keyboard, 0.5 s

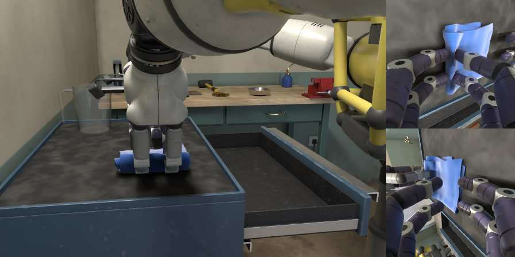R -125 213 896, 13 58 -81, -9 82 57, 30, tips 29 -28 234, 29 28 235, -29 28 235, -29 -28 234. L -79 239 710, -7 87 49, -13 -49 86, 3, tips 29 17 234, 29 -12 231, -29 -14 232, -29 15 233. Camera 1242, 0 24 97, 100 0 0

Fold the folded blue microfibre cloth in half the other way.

R> d10 s74 i9 j1 x19 thumb 0 10 0 index 0 -10 0 middle 0 -10 0 ring 0 8 0 L> d11 r2 s69 x3
